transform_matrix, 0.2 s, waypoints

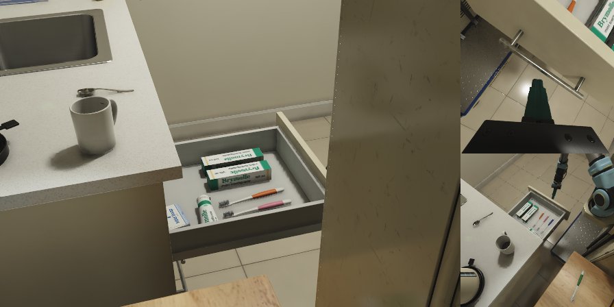R 79 -518 31, 42 6 -91, 47 -87 16, 0. Camera 634 550 837, -20 -82 -54, -96 26 -3
matrix: 0.777 0.471 0.418 0.079 0.493 -0.868 0.063 -0.518 0.392 0.157 -0.906 0.031; gripper: 0.000

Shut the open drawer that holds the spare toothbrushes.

matrix: 0.773 0.470 0.426 0.097 0.493 -0.868 0.064 -0.517 0.400 0.161 -0.903 0.031
